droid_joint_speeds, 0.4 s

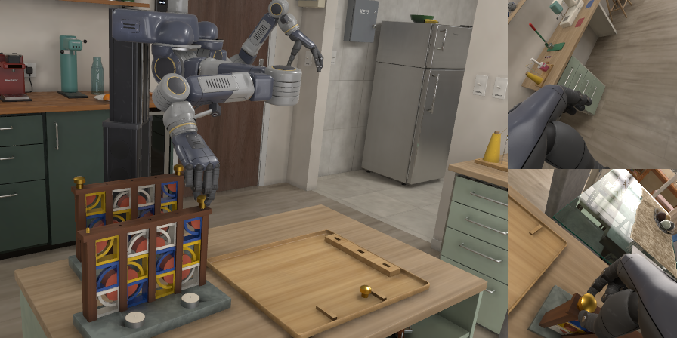R joints 20 87 95 118 -48 -89 -94, 228 -549 231, 1 0 -100, 70 -71 0, 10, tips 15 30 125, 16 66 126, 7 44 77, -10 40 68, -21 39 61. L joints 70 82 -36 100 74 -110 16, 430 383 444, 0 0 -100, -100 0 0, 96, tips 15 12 123, 21 -106 124, 4 -106 125, -13 -107 122, -28 -104 102. Torso joints 615. Base. Camera 402 -1561 604, -6 96 -28, 99 9 7

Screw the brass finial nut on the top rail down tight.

[0.00, 0.00, 0.00, 0.00, 0.00, 0.00, 0.00, 0.82, -0.025, -0.041, 0.009, 0.007, 0.040, 0.006, 0.000, 0.000, 0.000, 0.000, 0.000, 0.000, 0.000, 0.000, 0.000, 0.00, 0.00, 0.00, 0.00, 0.00, 0.00, 0.00, 0.00, 0.000, 0.000, 0.000, 0.000, 0.000, 0.000, 0.000, 0.000, 0.000, 0.000, 0.000, 0.000, 0.000, 0.000, 0.000, 0.000, 0.000, 0.000, 0.000]
